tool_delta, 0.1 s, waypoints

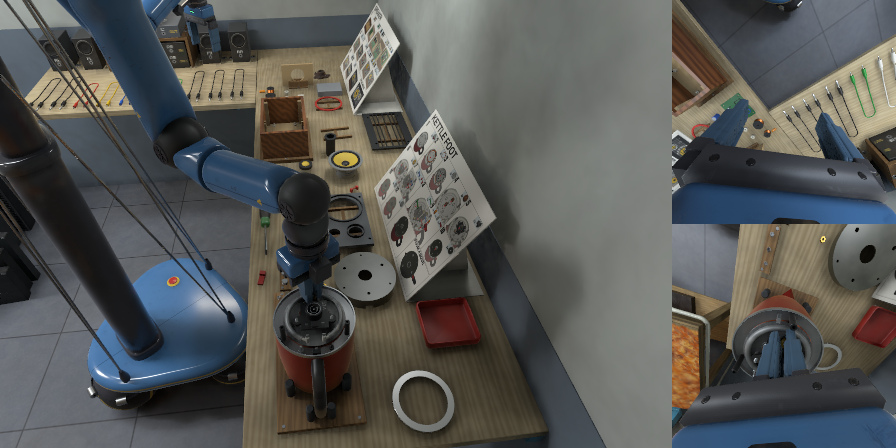R -46 624 456, 0 100 0, 81 0 59, 9. L -440 570 1438, 0 100 0, -80 0 60, 94. Base. Camera 841, 0 70 71, 100 0 0

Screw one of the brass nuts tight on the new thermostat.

R499502500500500535491 L500500500500500501500 B500500500
